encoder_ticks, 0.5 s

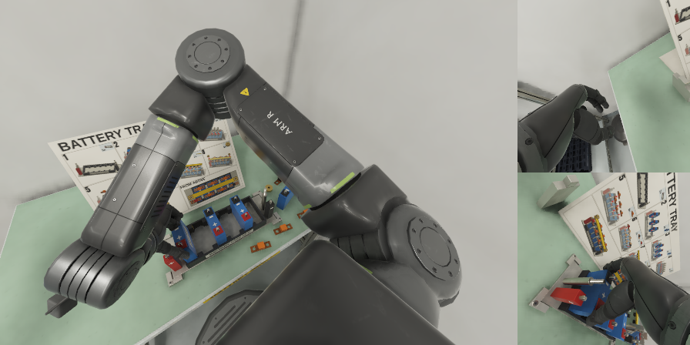R joints 114 0 -113 120 80 -99 118, 339 -33 93, -10 -41 -91, 99 -16 -3, 95, tips 15 -10 124, 23 104 125, 6 98 126, -10 43 56, -22 41 51. L joints 76 74 -51 118 71 -84 40, 456 341 216, 0 0 -100, -100 0 0, 36, tips 15 -21 124, 24 -72 125, 6 -72 126, -10 -40 66, -21 -39 59. Torso joints 263. Base. Head -42 45. Camera 85 -51 531, 48 -47 -74, -67 -74 5
3342,2046,762,3409,2954,924,3386,95,15,-10,124,23,104,125,6,98,126,-10,43,56,-22,41,51,2908,2887,1470,3392,2858,1096,2505,36,15,-21,124,24,-72,125,6,-72,126,-10,-40,66,-21,-39,59,263,0,0,2048,1571,2561

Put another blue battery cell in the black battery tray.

3339,2057,752,3447,2919,932,3430,81,14,31,127,21,85,129,6,78,124,-10,43,56,-21,41,52,2907,2888,1470,3392,2858,1097,2504,36,15,-22,124,24,-72,126,6,-72,126,-10,-40,65,-21,-39,59,263,0,0,2048,1573,2561
